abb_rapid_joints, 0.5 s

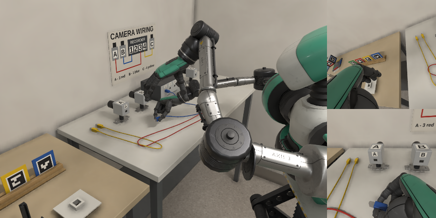R joints -20 82 23 112 58 -37 83, 554 -393 53, 40 50 -77, 78 -62 1, 3, tips 16 34 124, 16 60 124, 7 44 67, -10 42 59, -22 41 54. L joints 106 2 -57 86 54 -115 67, 491 -81 296, 0 0 -100, -100 0 0, 96, tips 15 12 123, 21 -106 124, 4 -106 125, -13 -107 122, -28 -104 102. Torso joints 204. Base. Camera 435 674 612, 8 -90 -43, -100 -9 0
T_ROB_R: MoveAbsJ [-20.1,81.8,23.1,112.2,57.7,-37.0,83.2], vmax, fine, tool0;
T_ROB_R: g_MoveTo 3.2;
T_ROB_R: Set_thumb [15.8,33.5,124.0];
T_ROB_R: Set_index [15.8,59.5,124.3];
T_ROB_R: Set_middle [6.7,43.9,66.7];
T_ROB_R: Set_ring [-10.3,41.9,58.5];
T_ROB_R: Set_little [-21.6,40.7,53.6];
T_ROB_L: MoveAbsJ [106.4,1.7,-56.9,86.4,53.7,-115.2,67.2], vmax, fine, tool0;
T_ROB_L: g_MoveTo 96.0;
T_ROB_L: Set_thumb [15.0,12.0,123.1];
T_ROB_L: Set_index [21.1,-105.7,124.2];
T_ROB_L: Set_middle [4.0,-106.2,125.3];
T_ROB_L: Set_ring [-12.6,-106.9,121.5];
T_ROB_L: Set_little [-28.1,-104.4,102.2];
Set_torso [204.4];
Set_base [0.0,0.0,0.0];

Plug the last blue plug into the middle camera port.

T_ROB_R: MoveAbsJ [-19.6,80.9,23.7,110.9,60.7,-37.7,83.6], vmax, fine, tool0;
T_ROB_R: g_MoveTo 0.0;
T_ROB_R: Set_thumb [16.8,38.0,123.0];
T_ROB_R: Set_index [15.9,56.6,123.5];
T_ROB_R: Set_middle [6.6,43.8,66.5];
T_ROB_R: Set_ring [-10.5,42.1,58.3];
T_ROB_R: Set_little [-21.2,40.8,53.6];
Set_base [0.1,0.0,0.0];
